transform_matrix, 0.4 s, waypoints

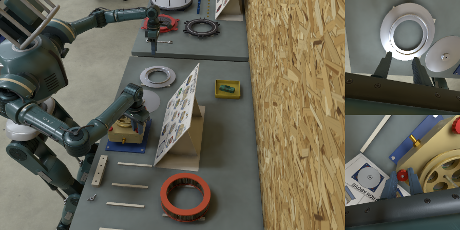R 474 -89 934, 0 0 -100, -86 51 0, 23. L 456 471 974, 0 -17 -98, 2 -98 17, 43. Base. Camera 769 -1125 2019, -10 72 -68, 99 12 -1
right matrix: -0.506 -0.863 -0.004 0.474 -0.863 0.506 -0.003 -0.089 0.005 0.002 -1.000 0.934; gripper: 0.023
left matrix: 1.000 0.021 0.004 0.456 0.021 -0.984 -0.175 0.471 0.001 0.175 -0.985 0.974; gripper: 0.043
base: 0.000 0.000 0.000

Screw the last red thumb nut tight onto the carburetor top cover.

right matrix: -0.984 -0.179 0.004 0.475 -0.179 0.984 -0.001 -0.087 -0.004 -0.002 -1.000 0.935; gripper: 0.000
left matrix: 1.000 0.021 0.004 0.456 0.021 -0.984 -0.175 0.472 0.000 0.175 -0.985 0.973
